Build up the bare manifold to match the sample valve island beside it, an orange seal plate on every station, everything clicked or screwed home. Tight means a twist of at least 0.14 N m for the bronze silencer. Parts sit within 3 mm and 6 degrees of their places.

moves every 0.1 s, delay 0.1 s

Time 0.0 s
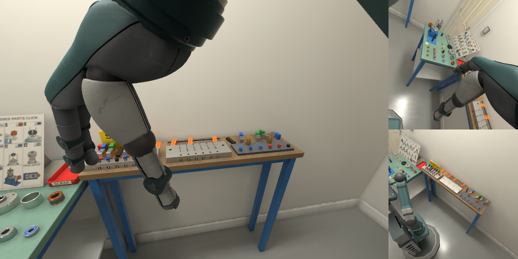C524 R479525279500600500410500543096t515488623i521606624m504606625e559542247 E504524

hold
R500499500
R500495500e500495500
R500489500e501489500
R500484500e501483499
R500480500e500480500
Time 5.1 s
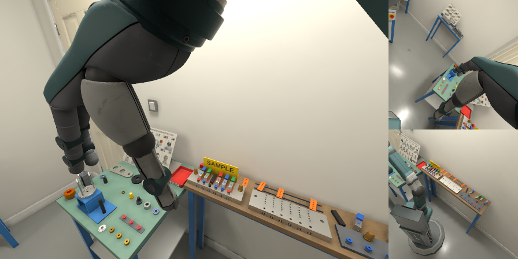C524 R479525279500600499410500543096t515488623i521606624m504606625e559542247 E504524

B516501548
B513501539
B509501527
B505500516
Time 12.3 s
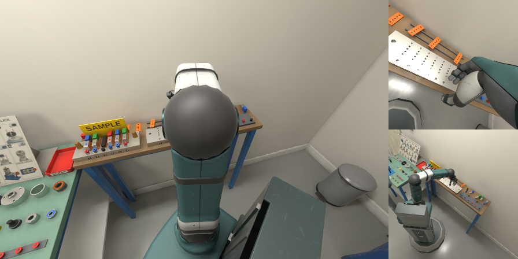C544 R493614385501595469496531595036t515521624i524572625m506573625e500533288 E447544

R507490506502503500500
R516497513503505500500
R525508521505506500500
R534516529507508500500
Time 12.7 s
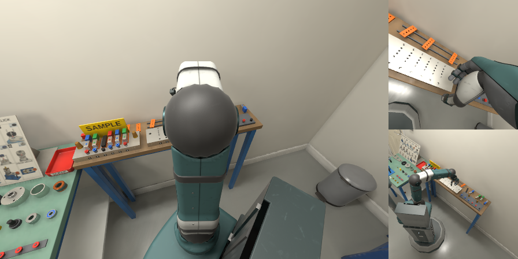C544 R498613389500596472501528596036t515521624i524572625m506573625e500533289 E447544

R541519533509510499500
R544521536510510499500
R546522537510509499500
R546522537510509498500
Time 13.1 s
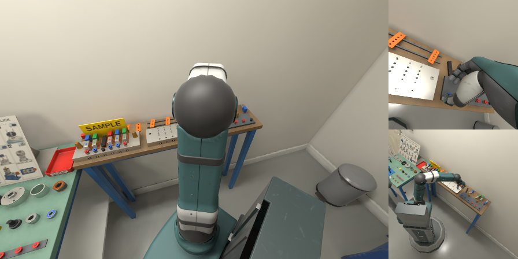C544 R513621404497599484514516598037t515521624i524572625m506573625e502534299 E447544

R545521536510508498500
R541519532509506498500
R534517526508505498500
R523516517506503498500
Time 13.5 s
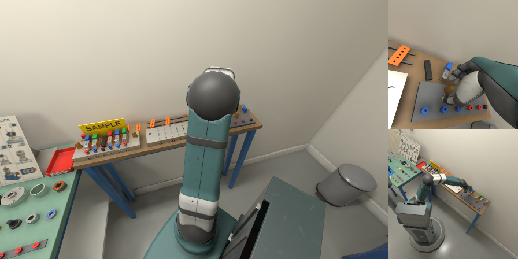C544 R530629418498600496525504597037t515521624i524572625m506573625e507538312 E447544

R513514510504502499500
R507509504
hold
hold
